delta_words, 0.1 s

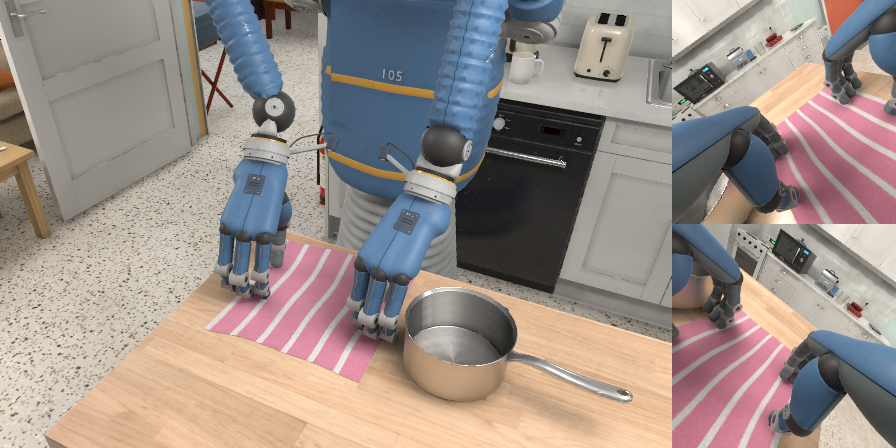R -130 711 866, 0 100 0, -27 0 -96, 69, tips 27 27 198, 37 122 199, 7 123 199, -22 124 194. L 89 711 770, -1 100 1, 55 0 83, 69, tips 27 -27 198, 37 -122 200, 7 -122 199, -22 -123 194. Camera 737, 0 57 82, 100 -1 0

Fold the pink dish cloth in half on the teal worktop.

R down 6 away 3 tipaway 0 open 1t500500500i500501500m500501500r500499500 L right 2 down 5 away 3 tipaway 0 open 1t500500500i500500500m500499500r500500500
